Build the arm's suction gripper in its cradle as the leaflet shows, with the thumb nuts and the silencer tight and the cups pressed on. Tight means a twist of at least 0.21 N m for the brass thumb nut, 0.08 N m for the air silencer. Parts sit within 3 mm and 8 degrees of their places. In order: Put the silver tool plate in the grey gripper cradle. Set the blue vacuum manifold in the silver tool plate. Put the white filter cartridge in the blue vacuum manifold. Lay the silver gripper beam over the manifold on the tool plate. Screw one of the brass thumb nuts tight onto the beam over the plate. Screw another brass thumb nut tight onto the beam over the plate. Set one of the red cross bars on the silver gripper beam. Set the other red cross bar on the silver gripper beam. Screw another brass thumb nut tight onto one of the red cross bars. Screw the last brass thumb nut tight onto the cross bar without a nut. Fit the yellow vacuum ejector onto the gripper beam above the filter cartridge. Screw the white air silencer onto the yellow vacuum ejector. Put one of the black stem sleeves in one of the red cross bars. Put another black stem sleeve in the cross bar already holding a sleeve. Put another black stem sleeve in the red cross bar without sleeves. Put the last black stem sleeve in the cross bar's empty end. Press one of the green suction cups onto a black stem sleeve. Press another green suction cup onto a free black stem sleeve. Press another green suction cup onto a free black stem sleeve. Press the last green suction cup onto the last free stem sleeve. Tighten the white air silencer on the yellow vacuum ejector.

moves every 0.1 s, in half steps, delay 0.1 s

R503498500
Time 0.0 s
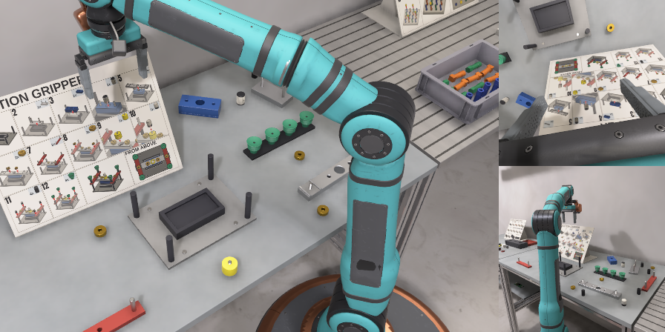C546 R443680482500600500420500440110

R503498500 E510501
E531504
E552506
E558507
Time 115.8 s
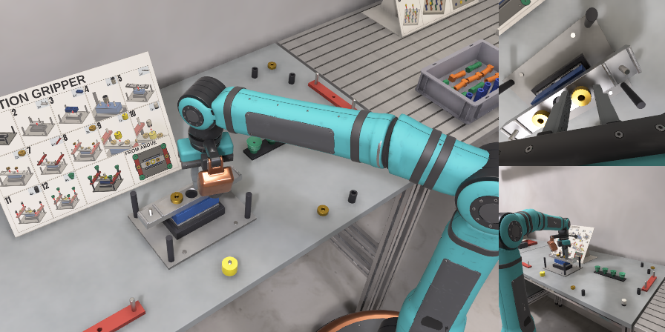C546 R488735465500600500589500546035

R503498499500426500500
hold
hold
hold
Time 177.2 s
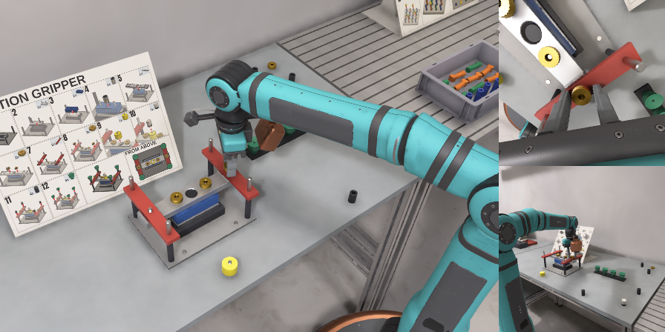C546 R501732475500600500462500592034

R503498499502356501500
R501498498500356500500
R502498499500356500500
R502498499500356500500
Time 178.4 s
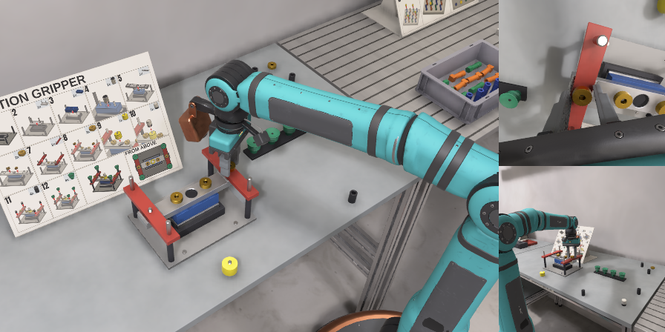C546 R501732475501600500475500403034

R502498500500358502500
R502498500500358500500
R502498499500356500500
R501498498500356500500
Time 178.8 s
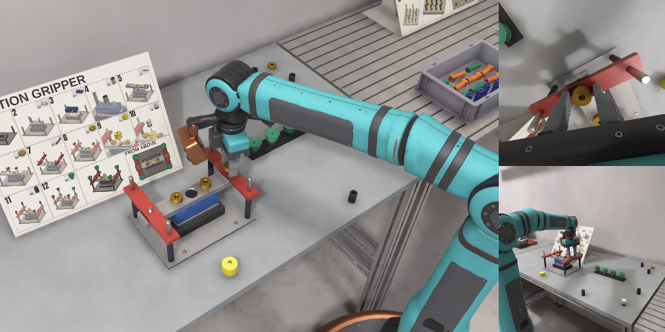C546 R501732475500600500554500416034

R501498498500356500500
R502498499500356500500
R502498499500356500500
R502498499500382500500
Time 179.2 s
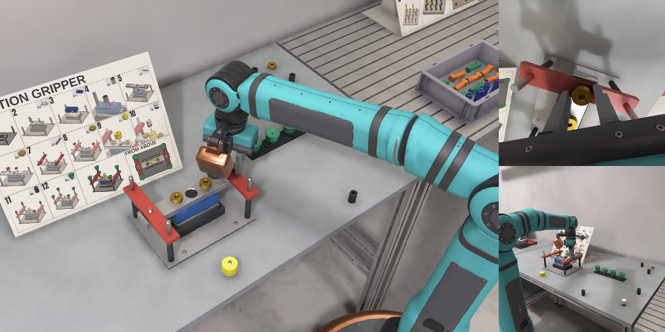C546 R501732475500600500599500484034

R502496500500426500500
hold
hold
hold
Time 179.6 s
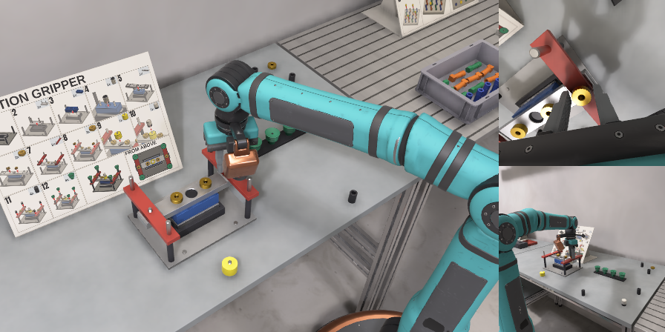C546 R501731475500600500597500526034

hold
R502498499500500500481
hold
hold
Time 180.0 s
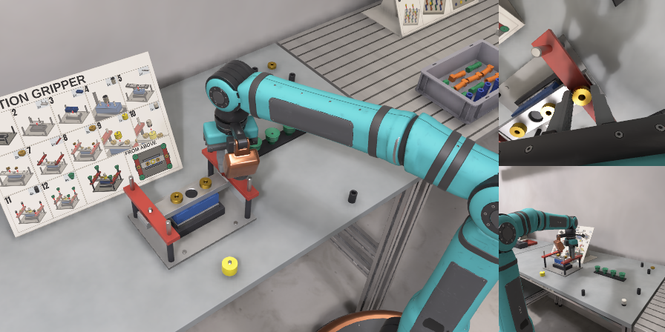C546 R501731475500600500596500526027

hold
R502498499500524500500
R502498499500568500500
R502498499500610500500
R502498498500634500500
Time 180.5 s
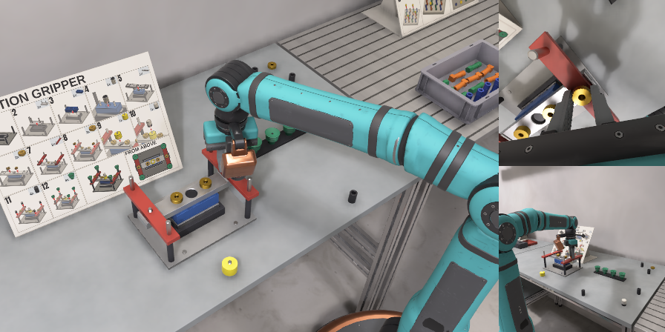C546 R501731475500600500600500506027

R502498500500642500500
R502498500500644500500
R502498499500644500500
R502498499500644500500
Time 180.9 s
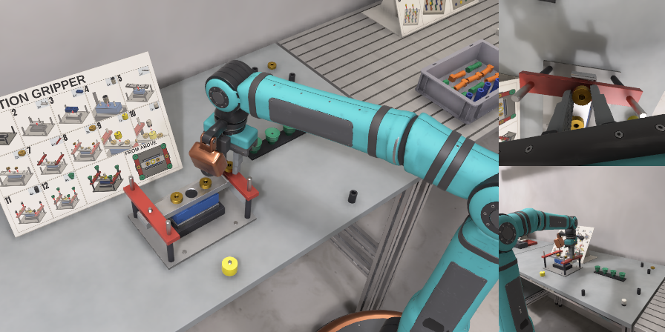C546 R501731475500600500573500432027

R501498498500644500500
R503498499500644500500
R502498499500644500500
R502498498500644500500
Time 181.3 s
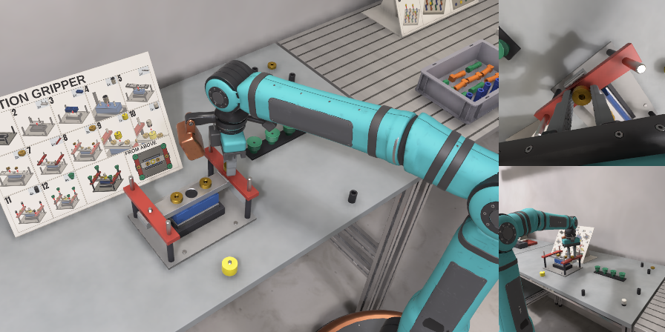C546 R501731475500600500499500400027

R502498500500644500500
R502498499500644500500
R502498499500644500500
R501498499500644500500
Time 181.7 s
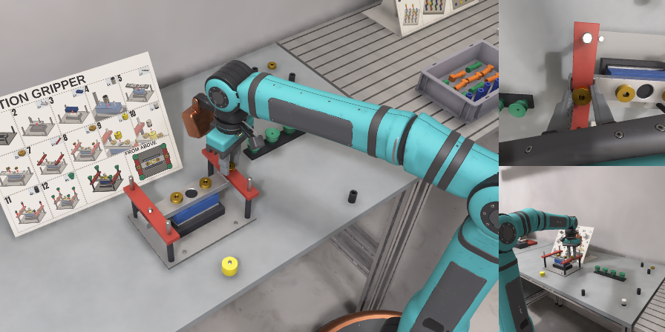C546 R501732475500600500433500426027

R503498500499644502500
R503498499499644502500
R502498498500644500500
R502498500500644500500
